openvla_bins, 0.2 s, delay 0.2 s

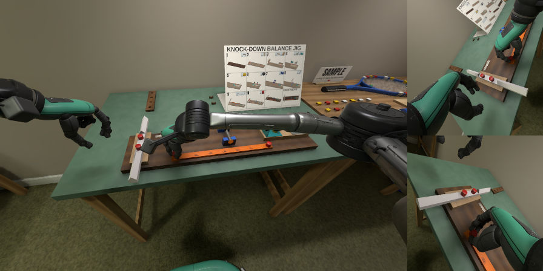R -95 59 480, -2 72 69, -63 -55 55, 10, tips 15 33 124, 24 57 126, 6 60 125, -10 41 61, -21 40 55. L -288 7 391, -3 72 70, -43 62 -66, 31, tips 15 -24 124, 24 -70 126, 6 -70 125, -10 -40 66, -21 -39 59. Base. Head -10 36. Camera 432, 3 -72 -70

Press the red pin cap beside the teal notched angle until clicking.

129 129 129 128 128 128 0 128 128 128 128 128 128 128 128 128 128 128 128 128 128 128 128 128 128 128 128 128 83 128 128 128 128 128 128 128 128 128 128 128 128 128 128 128 128 128 128 128 128
